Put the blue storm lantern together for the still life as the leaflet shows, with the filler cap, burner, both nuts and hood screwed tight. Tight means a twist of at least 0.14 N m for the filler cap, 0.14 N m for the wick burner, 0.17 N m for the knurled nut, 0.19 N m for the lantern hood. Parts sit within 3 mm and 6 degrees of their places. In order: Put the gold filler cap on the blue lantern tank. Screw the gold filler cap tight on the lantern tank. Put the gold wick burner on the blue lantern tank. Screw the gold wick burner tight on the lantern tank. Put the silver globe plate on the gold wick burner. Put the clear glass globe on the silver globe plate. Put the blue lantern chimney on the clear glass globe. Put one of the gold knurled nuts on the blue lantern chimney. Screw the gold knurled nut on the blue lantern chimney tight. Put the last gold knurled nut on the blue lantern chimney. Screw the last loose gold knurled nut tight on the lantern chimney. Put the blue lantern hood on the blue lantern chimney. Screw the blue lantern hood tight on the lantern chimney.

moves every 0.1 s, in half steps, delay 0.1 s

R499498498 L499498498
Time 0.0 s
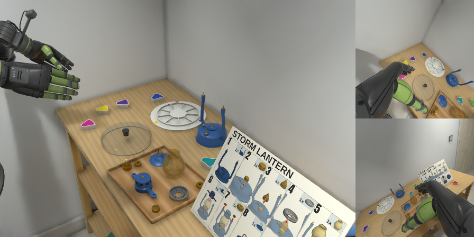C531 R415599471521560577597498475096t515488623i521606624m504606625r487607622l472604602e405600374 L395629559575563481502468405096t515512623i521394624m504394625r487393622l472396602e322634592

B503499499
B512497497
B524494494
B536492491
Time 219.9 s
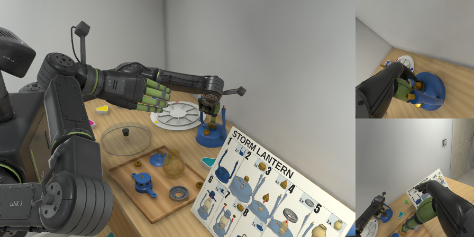C531 R473599455529560575594498465096t515488623i521606624m504606625r487607622l472604602e454599359 L526691565500600500503500400011t515471624i516434626m507455569r491459562l479460556e450636551

Lt501485497i502516497
Lt497486497i502515496
hold
Li502514495
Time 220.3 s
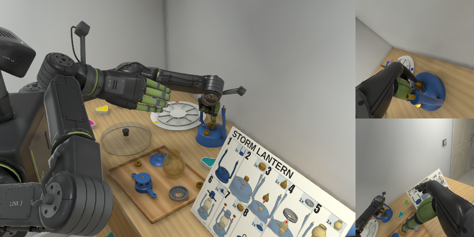C531 R473599455529560575594498465096t515488623i521606624m504606625r487607622l472604602e454599359 L526691565500600500503500400003t515465624i515439626m507455569r491459562l479460556e450636551

Lt498487496i504514495
Lt497486496
Li504514495
Lt498485496i503515495
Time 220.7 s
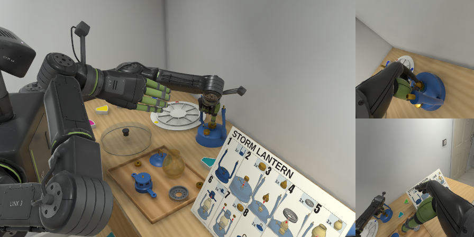C531 R473599455529560575594498465096t515488623i521606624m504606625r487607622l472604602e454599359 L526691565500600500503500400003t513465624i519440626m507455569r491459562l479460556e450636551

Lt499485497
Lt500485497i501515496
Lt495498500i503502500
Lt494500499i504498500
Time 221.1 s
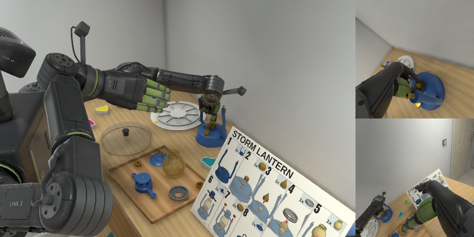C531 R473599455529560575594498465096t515488623i521606624m504606625r487607622l472604602e454599359 L526690565500600500503500400000t507462625i525445625m507455569r491459562l479460556e451636551

Lt493502499i504496500
Lt497503499i502495500
Lt504506500i497494500
Lt511507500i490493500
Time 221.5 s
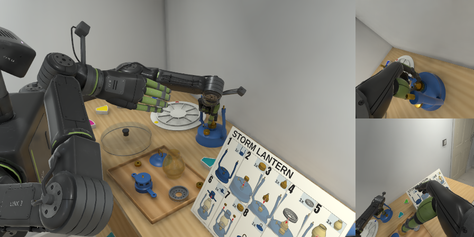C531 R473599455529560575594498465096t515488623i521606624m504606625r487607622l472604602e454599359 L526691565500600500503500400002t502465624i528440625m507455569r491459562l479460556e450636551

Lt513506500i487495500
Lt510501500i491499500
Lt505494499i497507499
Lt502487498i501514498
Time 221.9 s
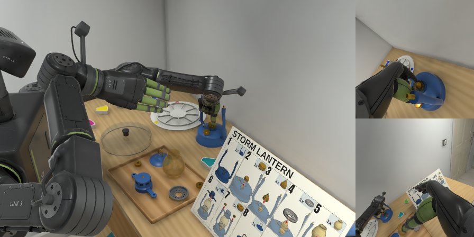C531 R473599455529560575594498465096t515488623i521606624m504606625r487607622l472604602e454599359 L526691565500600500503500400010t516470624i515435625m507455569r491459562l479460556e450636551

Lt501485497i502515497
Lt497488497i502514496
hold
Lt497488496i503514495
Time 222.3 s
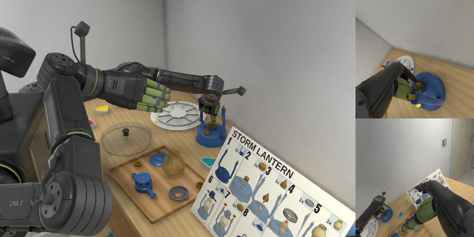C531 R473599455529560575594498465096t515488623i521606624m504606625r487607622l472604602e454599359 L526691565500600500503500400003t516465624i515439626m507455569r491459562l479460556e450636551

Lt497487496i504514495
Lt497486496i504514495
Lt498485496i504514495
Lt499485497i503514496
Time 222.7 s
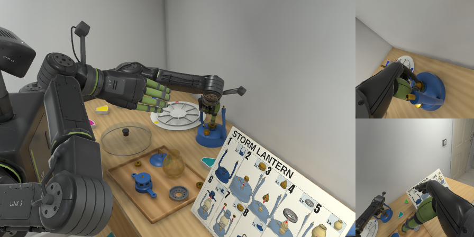C531 R473599455529560575594498465096t515488623i521606624m504606625r487607622l472604602e454599359 L526691565500600500503500400001t511464624i521441626m507455569r491459562l479460556e450636551

Lt500485497i501514496
L497500500t501485497i499514496
Lt495500500i503499500
Lt493502500i504496500
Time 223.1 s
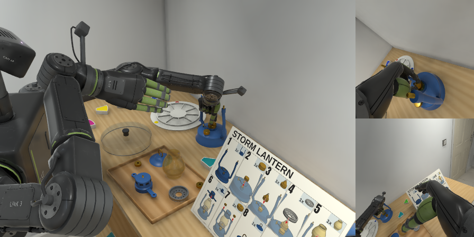C531 R473599455529560575594498465096t515488623i521606624m504606625r487607622l472604602e454599359 L526690565500600500503500400000t507461625i525446625m507455569r491459562l479460556e451636551

Lt495503500
Lt500505500i499494501
Lt508507499i493493500
Lt513507500i488494500
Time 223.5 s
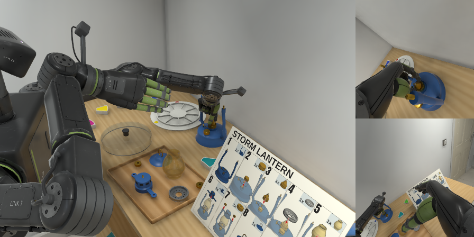C531 R473599455529560575594498465096t515488623i521606624m504606625r487607622l472604602e454599359 L526691565500600500503500400003t503466625i527439626m507455569r491459562l479460556e450636551

Lt512504500i490497500
Lt507497499i494503499
Lt503489498i500511498
Lt501485497i502515497
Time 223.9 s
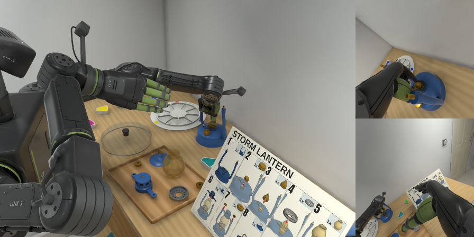C531 R473599455529560575594498465096t515488623i521606624m504606625r487607622l472604602e454599359 L526691565500600500503500400005t516467624i516438625m507455569r491459562l479460556e450636551

Lt497487497i502514497
hold
Lt497488496i502514495
Lt497487496i503514495
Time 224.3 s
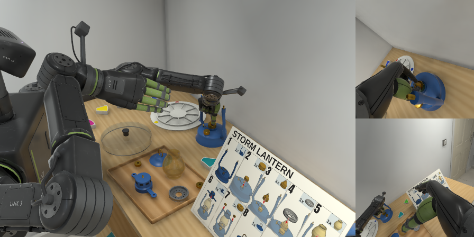C531 R473599455529560575594498465096t515488623i521606624m504606625r487607622l472604602e454599359 L526691565500600500503500400003t515465624i516439626m507455569r491459562l479460556e450636551

Lt497486496i504514495
Lt497485496i504514495
Li503514495
Lt499484497i502514496
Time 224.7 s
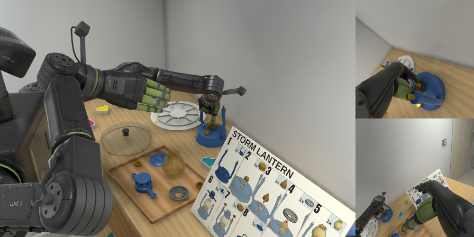C531 R473599455529560575594498465096t515488623i521606624m504606625r487607622l472604602e454599359 L526691565500600500503500400002t511465624i520441626m507455569r491459562l479460556e450636551

Li500514496
Lt494498499i503502500
Lt494501499i505498500
Lt493502499i505497500
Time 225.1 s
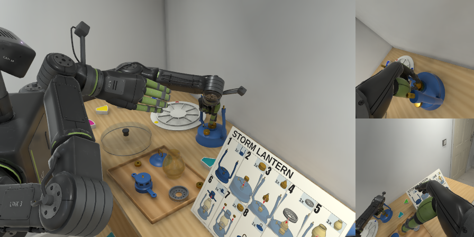C531 R473599455529560575594498465096t515488623i521606624m504606625r487607622l472604602e454599359 L526690565500600500503500400000t506463625i525444626m507455569r491459562l479460556e451636551

L497500500t498504500i501495500
Lt505507500i495494500
Lt512507500i490494500
Lt513505500i488495500
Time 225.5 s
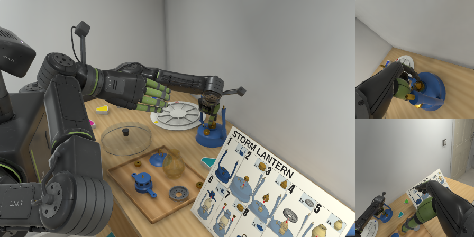C531 R473599455529560575594498465096t515488623i521606624m504606625r487607622l472604602e454599359 L526691565500600500503500400008t508469624i523436626m507455569r491459562l479460556e450636551

Lt509500500i493500500
Lt504492499i497508499
Lt501486497i501515497
Lt501485496i502515496
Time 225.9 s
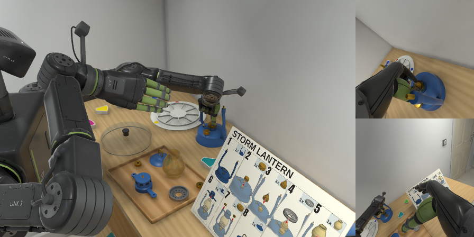C531 R473599455529560575594498465096t515488623i521606624m504606625r487607622l472604602e454599359 L526691565500600500503500400005t516467624i515438626m507455569r491459562l479460556e450636551

Lt497488497
Lt497488497i503514496
Lt497487496
Lt497486496i504514495
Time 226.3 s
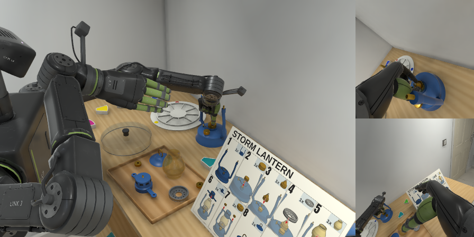C531 R473599455529560575594498465096t515488623i521606624m504606625r487607622l472604602e454599359 L526691565500600500503500400003t515466624i516439626m507455569r491459562l479460556e450636551

Li504515495
Lt498485496
Lt500484497i502515496
hold
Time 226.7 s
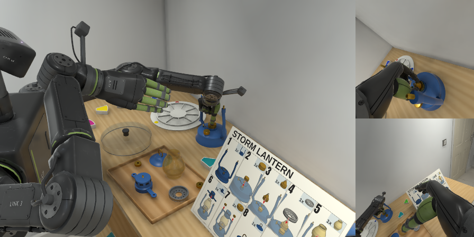C531 R473599455529560575594498465096t515488623i521606624m504606625r487607622l472604602e454599359 L526691565500600500503500400001t510464624i522441626m507455569r491459562l479460556e451636551

Lt502485497
Lt495500500i503499500
Lt493503500i504496500
Lt495504499i503495500
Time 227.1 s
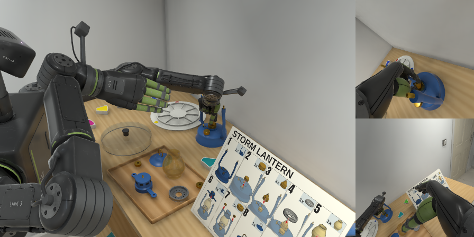C531 R473599455529560575594498465096t515488623i521606624m504606625r487607622l472604602e454599359 L526691565500600500503500400000t505462625i526444626m507455569r491459562l479460556e451636551

Lt502506499i498493500
Lt509507500i491493500
Lt513506500i488494500
Lt511502500i491498500
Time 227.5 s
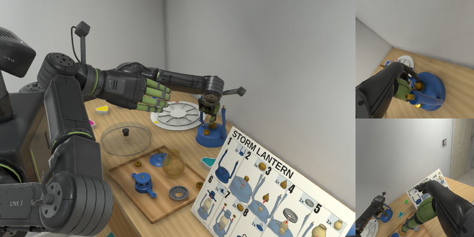C531 R473599455529560575594498465096t515488623i521606624m504606625r487607622l472604602e454599359 L526691565500600500503500400009t508469624i522436626m507455569r491459562l479460556e450636551

Lt506495499i496505499
Lt502488498i500512498
Lt501485497i502516497
Lt498488497
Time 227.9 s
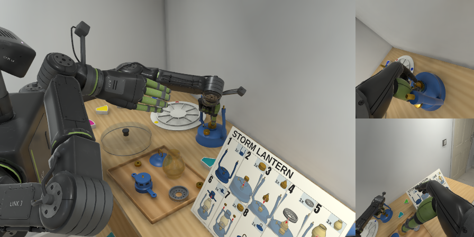C531 R473599455529560575594498465096t515488623i521606624m504606625r487607622l472604602e454599359 L526691565500600500503500400004t516466624i516439626m507455569r491459562l479460556e450636551

Li502513496
Lt497488496i502513495
Lt497487496i503514495
Lt497486496i504514495
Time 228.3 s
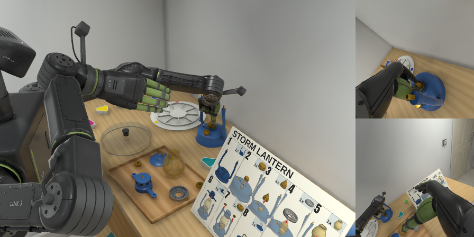C531 R473599455529560575594498465096t515488623i521606624m504606625r487607622l472604602e454599359 L526691565500600500503500400003t515466624i516440626m507455569r491459562l479460556e450636551

Lt497485496i504514495
Lt498485497i503515496
Lt500484497i502515496
Lt501485497
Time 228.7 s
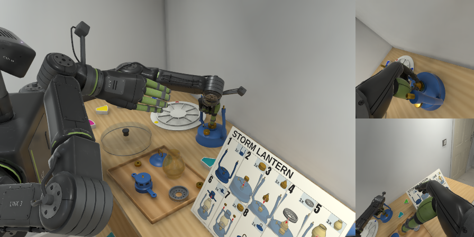C531 R473599455529560575594498465096t515488623i521606624m504606625r487607622l472604602e454599359 L526691565500600500503500400000t510464625i522442626m507455569r491459562l479460556e451636551

Lt495499500i503500500
Lt493502499i504497500
Lt494503499i504496500
Lt499505500i500494500
